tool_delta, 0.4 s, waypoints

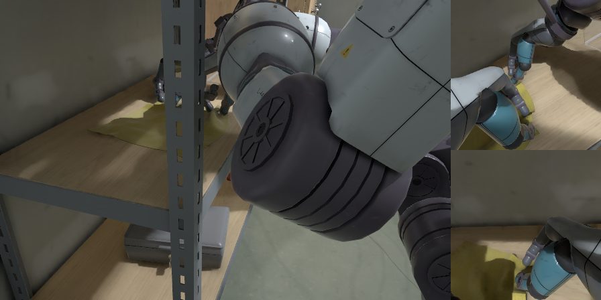R -136 292 860, -21 75 -63, -95 0 32, 5, tips 25 40 151, 24 77 153, 9 53 88. L -11 290 797, 10 98 15, 91 -3 -41, 6, tips 22 -39 152, 24 -77 153, 9 -53 87. Camera 757, 2 45 89, 100 -4 0

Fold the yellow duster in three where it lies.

R496495504502500500518t495488503i498511503m499501505 L498497505499500500517t499511502i498489503m499498505
